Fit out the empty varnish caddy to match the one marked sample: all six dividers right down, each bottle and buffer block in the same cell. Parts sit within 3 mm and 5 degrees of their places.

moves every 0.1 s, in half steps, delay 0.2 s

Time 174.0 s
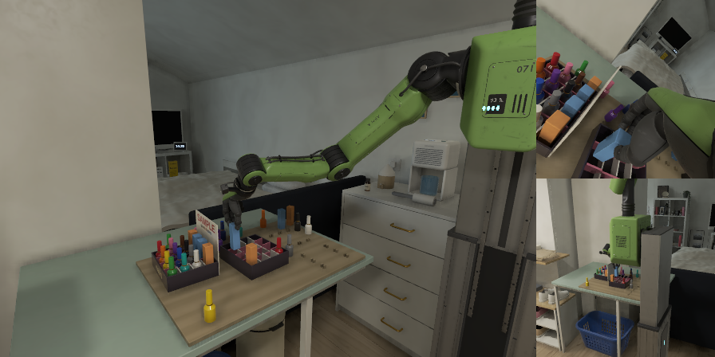C513 R475585467506600508447497585021t515529625i524564626m506565625r490543556e553537474

R500500500
hold
R502504500500498500500
R502508498500496500500
R504514498500494500500
R504520498500494502500
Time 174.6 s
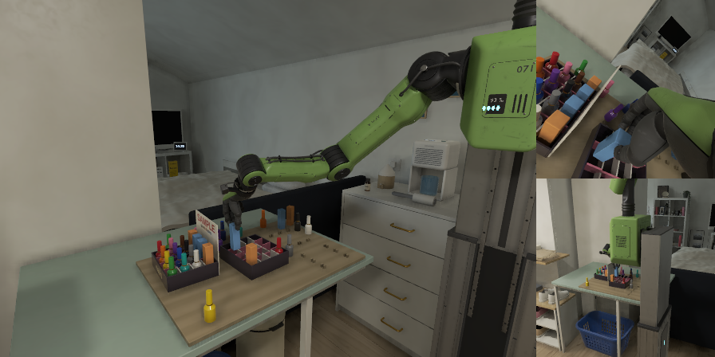C513 R475586467506600508447497584021t515529625i524564626m506565625r490543556e554538475

R502522500500494502500
R502522500500492502500
R502522500500492502500
R502520500498492502500
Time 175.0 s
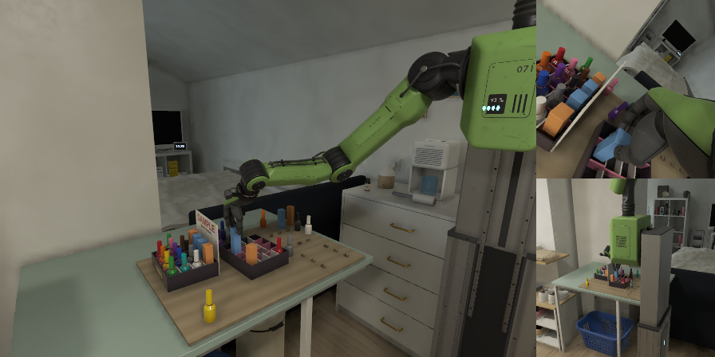C513 R475590467505600507443497582021t515529625i524564626m506565625r490543556e556539476

R500520500
R500518500498496500500
R500508500500496500500
R502502500
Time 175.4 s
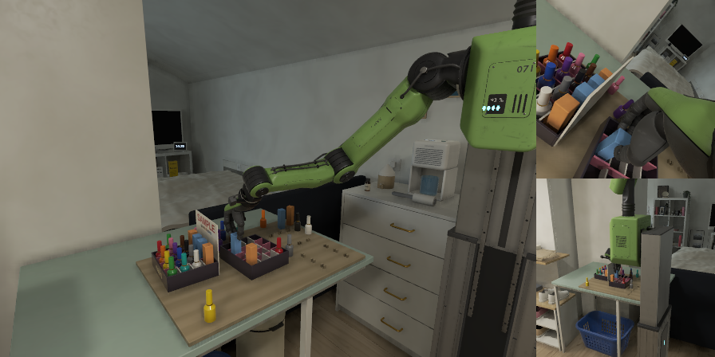C513 R476595467503600507439497579021t515529625i524564626m506565625r490543556e557540476

hold
hold
hold
hold
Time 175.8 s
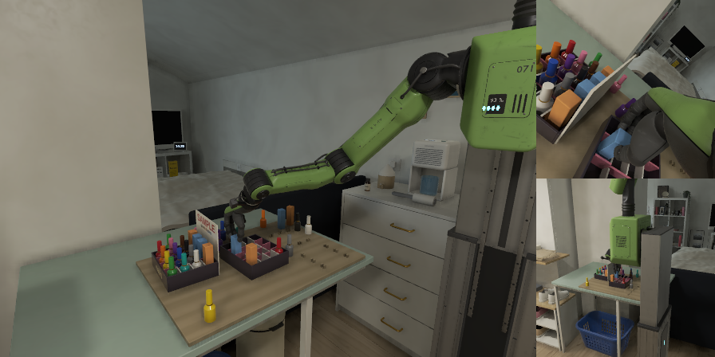C513 R476595467503600507437497578021t515529625i524564626m506565625r490543556e558540476

hold
R498500498
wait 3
R502500500500500502500
R502502500
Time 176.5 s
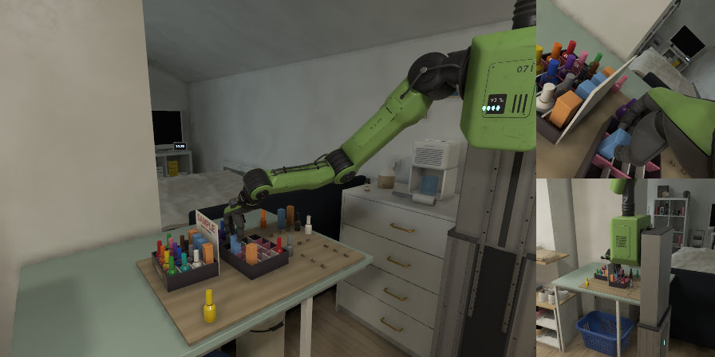C513 R475595467503600506437497578021t515529625i524564626m506565625r490543556e558540476

hold
hold
R500500498
hold
hold
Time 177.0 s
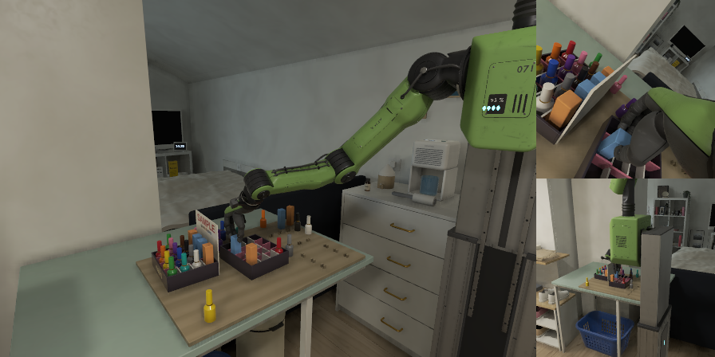C513 R476596467503600506437497578021t515529625i524564626m506565625r490543556e558540476

R502502498
hold
hold
hold
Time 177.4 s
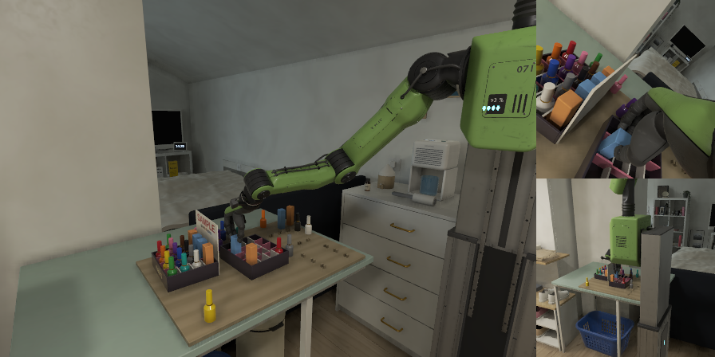C513 R476596467502600506437497578021t515529625i524564626m506565625r490543556e558540476

Rt500506499i500497499m500497499
Rt500499500i500500501m500499500
Rt500498500i500502500m500502500
Rt500498500i500503500m500503500
Rt500497500i500504500m500504500
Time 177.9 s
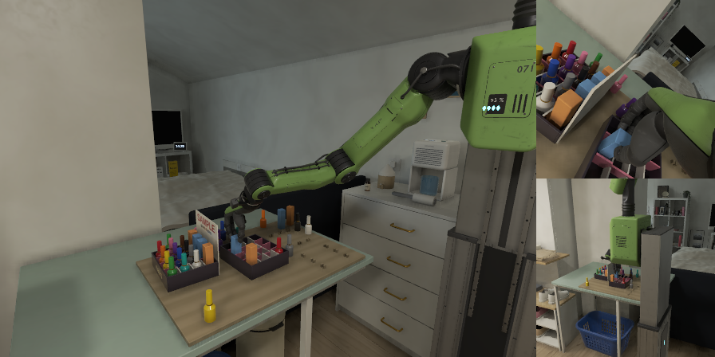C513 R476596467503600506437497578024t515527625i524566626m506566625r490543556e558541476

Rt500494500i500506500m500506500r500499502
Rm500504500r500499505
Rt500497500r500498508
hold
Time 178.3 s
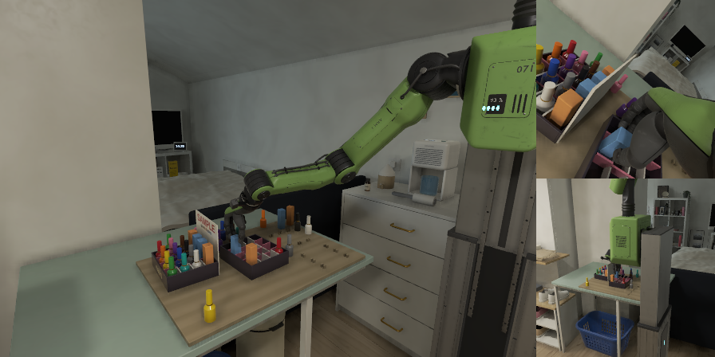C513 R476596467503600506437497578034t515522625i524571626m506571625r490542558e558541476

Rr500499505
R500498500500498502500
R500494500502492504500
R500490500503484506500r500500501
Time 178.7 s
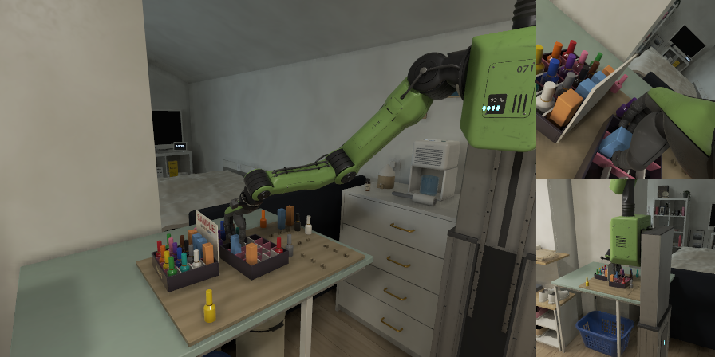C513 R476596467502600506436496577036t515522625i524572626m506572625r490540565e558541477

R502486500505476510500
R503484506507472513500
R503488514509470511500
R502494526511468509500t500497500i500503500m500504500
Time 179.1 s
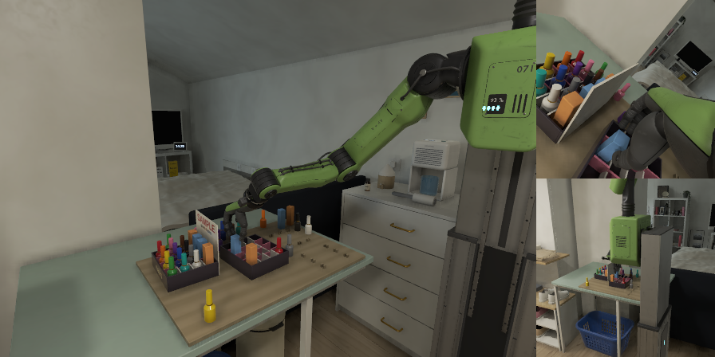C513 R476592468493599510424488563036t515522625i524572626m506572625r490540566e562539484

R500498540513468509500
R498500550513468507500
R493502560515468507500
R490502565516466505500
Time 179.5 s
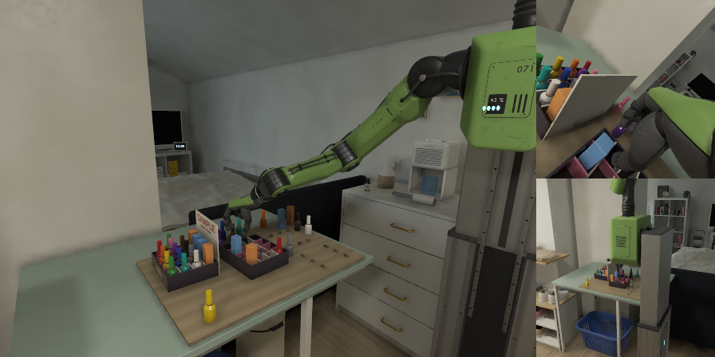C513 R475592476484597516413479544041t514519625i524575626m506575625r490540566e567533497

R490502567514466503500
R490502569514466501500
R490502571512466499500
R494500570510466497500
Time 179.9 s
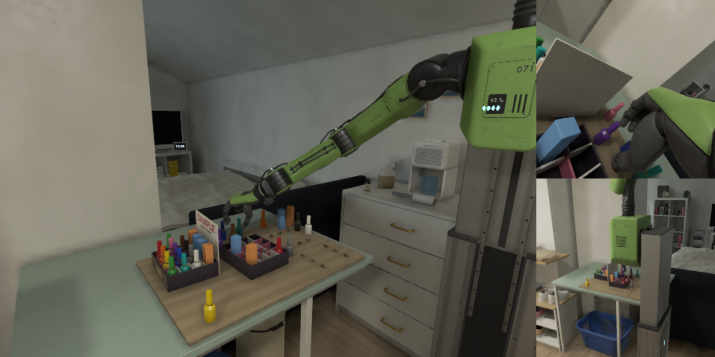C513 R473592492477595522405473517042t514519625i524575626m506576625r490540566e568521507

R500500568508466495500
R506500569507468493500
R512500565505468490500
R520498564503470488500
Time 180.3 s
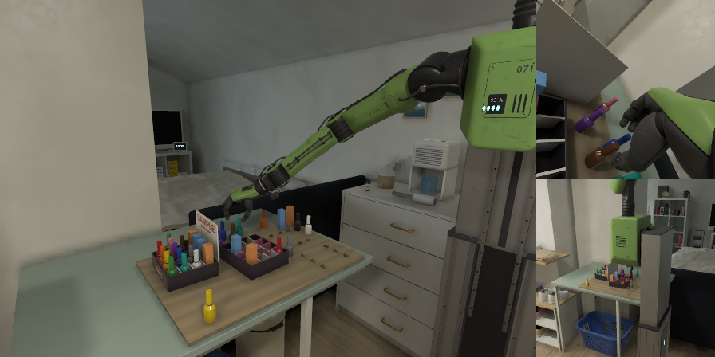C513 R472593507474594522403476490042t514519625i524575626m506576625r490540566e566509513

R531500563501472484500
R541502560498472482500
R551502559496474482500
R561502558494478481500
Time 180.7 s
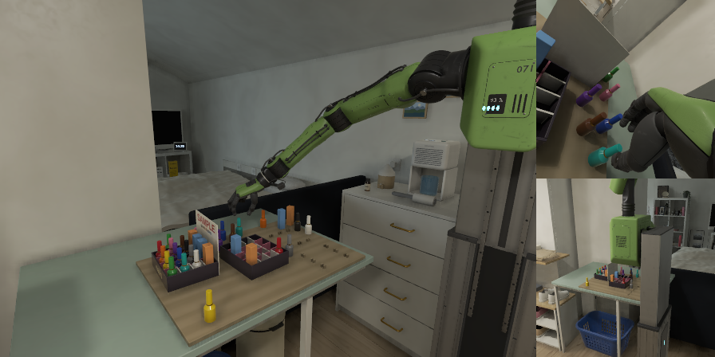C513 R480593523482597517407488466042t514519625i524575626m506576625r490540566e564501516

R573502557490480479500
R583502556488484479500
R590498554486486481500
R586496544483488482500
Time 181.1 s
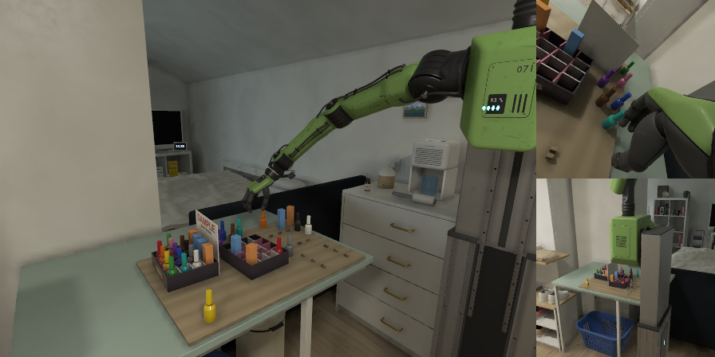C513 R495594534493599509411498455042t514519625i524575626m506576625r490540566e567499517

R577494533485492487500
R562494522487494489500
R543492512491496493500
R524494506494498495500
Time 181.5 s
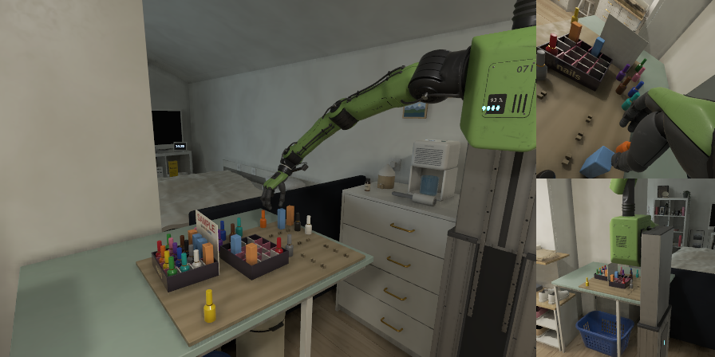C513 R512593542503600498414501448042t514519625i524575626m506576625r490540566e571501519

hold
hold
R500500498
hold
hold
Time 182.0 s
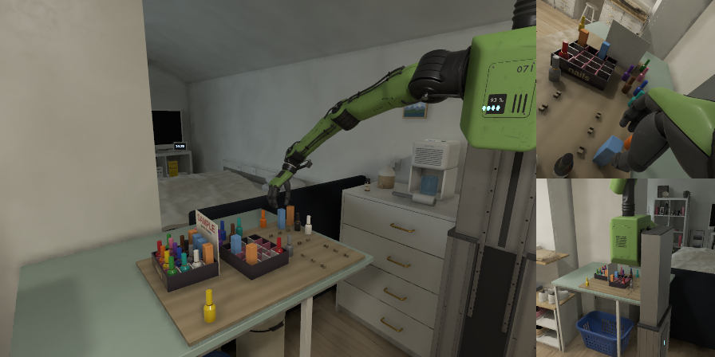C513 R515592542505600495415502448042t514519625i524575626m506576625r490540566e572501520

hold
R500498502
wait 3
R500508496500504502500i500499500m500499500
R501518494500506502500
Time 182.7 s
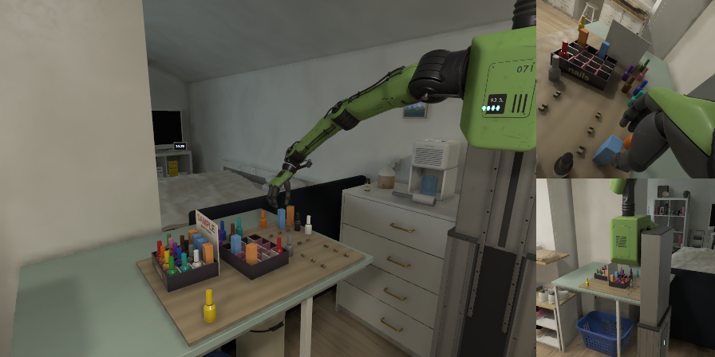C513 R515592543505600495415502448042t514519625i524575626m506576625r490540566e572501520

R503522494502506502500
R502522498504506504500
R502518498504504504500
R502514498504500502500t501505500i500495500m500496500
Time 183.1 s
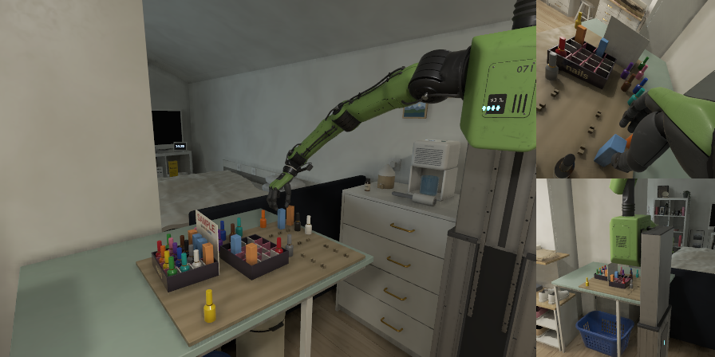C513 R515596542502600496412500452041t514519625i524574626m506575625r490540566e574503520

R500510500504500502500t501506500i500494500m500495500
R500508500504500502500t500506500i500494500m500495500
Rt500506500i500493500m500495500
R500500498t500505500i500494500m500495500
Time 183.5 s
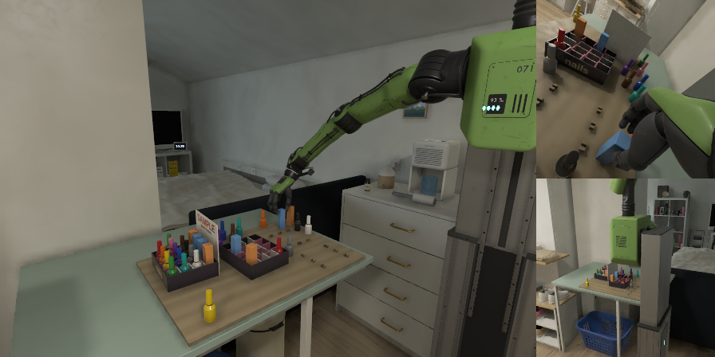C513 R516599542501600499412500452033t515523625i524570626m506571625r490540566e575504520

Rt500505500i500493500m500495500
Rt500501500m500495500
Ri500499499m500495500
Rt501505499i499496499m500499500
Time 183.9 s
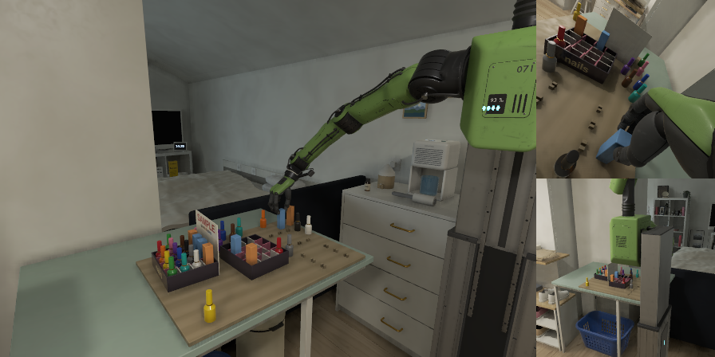C513 R515599542500600499412500452023t515527625i524564626m506565626r490540566e575504520

Rt501511498i499495499m500499499r500500499
Rt501515496i499493498m500497498r500500497
R500498500t501515496i499492498m500495498
R500486500499498494500r500500497
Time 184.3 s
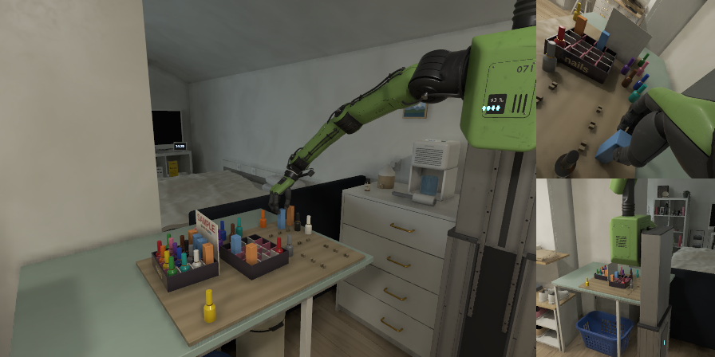C513 R515599542500600499412500452022t515527625i524563626m506564626r490540566e575504520

R494470495499494490500t502513497m500494498r500500497
R475456486499490488500
R456448472499486490500r500500497
R440446453497484492500
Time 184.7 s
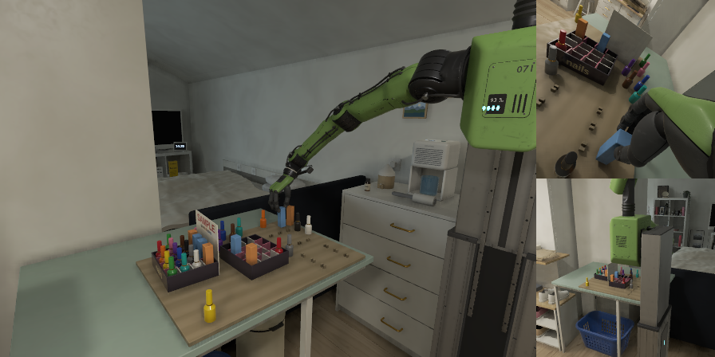C513 R515595541505600499414504449021t515528625i524563626m506564626r490540562e571499519

R433448438495484493500r500501497
R434456426494486495500
R441464416494488495500
R450472409494488497500r500501498
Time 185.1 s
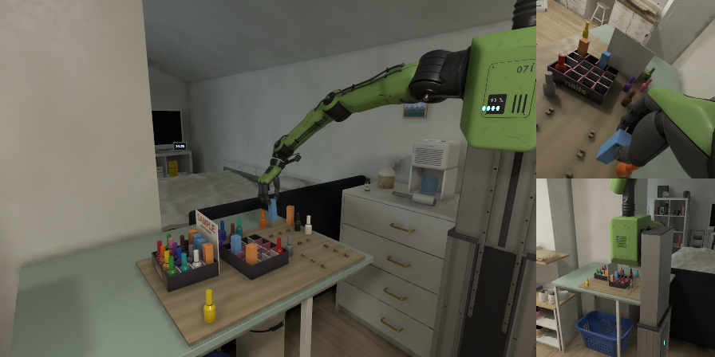C513 R501583530511599497421507439021t515528625i524563626m506564626r490541558e559491515

R456478402494490497500
R463484396494492497500
R469490397494494499500
R475496395496496500500
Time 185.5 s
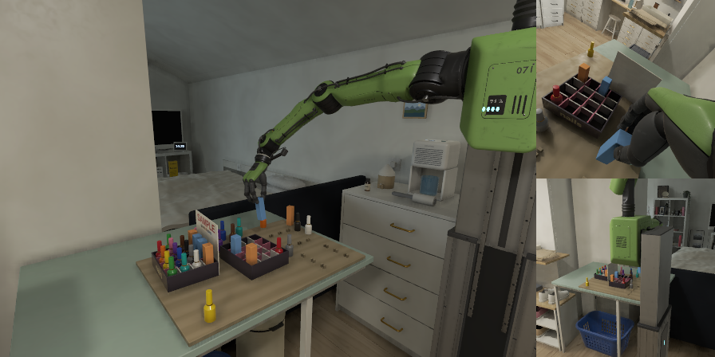C513 R491578509515599494426507433021t515528625i524563626m506564626r490542556e551484509

R481498394498498502500
R485502392500500504500
R491502395501502506500
R493502403505506510500
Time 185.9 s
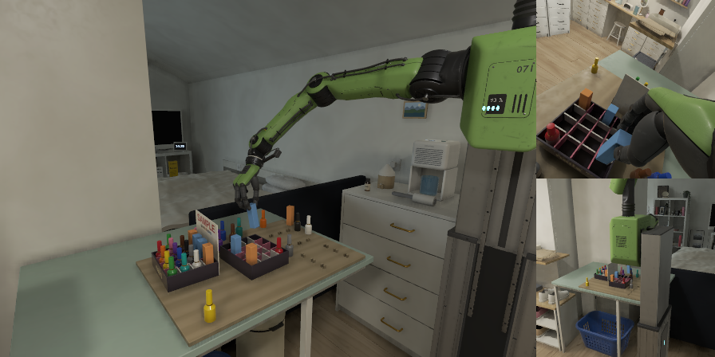C513 R485577483514599493428505431021t515528625i524563626m506564626r490542556e545479505

R490498413507510513500
R490494433507510515500
R490494453507510515500
R494496471507508511500
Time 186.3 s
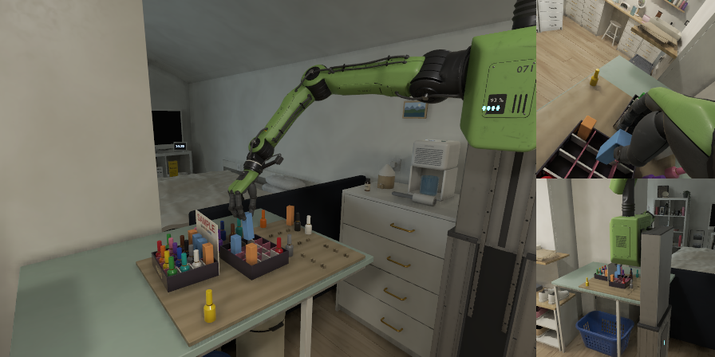C513 R483577465507600496424503435021t515528625i524563626m506564626r490542556e541474500

R497496484505504507500
R499498492502502504500
hold
hold
